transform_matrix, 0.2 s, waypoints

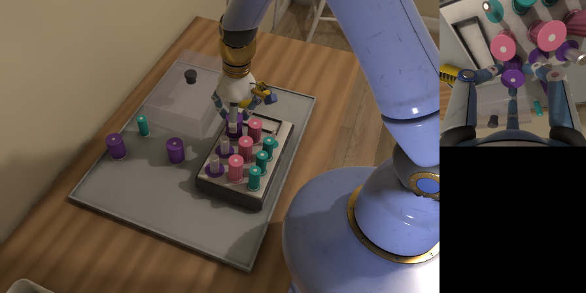R 450 -131 117, 0 0 -100, 58 81 1, 38, tips 0 -26 146, 24 13 146, -24 14 145. Base. Camera 144 424 780, 34 -54 -77, -85 -52 -1
matrix: -0.815 0.580 0.002 0.450 0.580 0.815 0.005 -0.131 0.001 0.005 -1.000 0.117; gripper: 0.038; thumb: 0.000 -0.026 0.146; index: 0.024 0.013 0.146; middle: -0.024 0.014 0.145
base: 0.000 0.000 0.000

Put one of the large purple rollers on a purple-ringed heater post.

matrix: -0.815 0.580 0.002 0.450 0.580 0.815 0.005 -0.130 0.001 0.005 -1.000 0.128; gripper: 0.041; thumb: 0.000 -0.028 0.146; index: 0.025 0.014 0.146; middle: -0.026 0.015 0.146
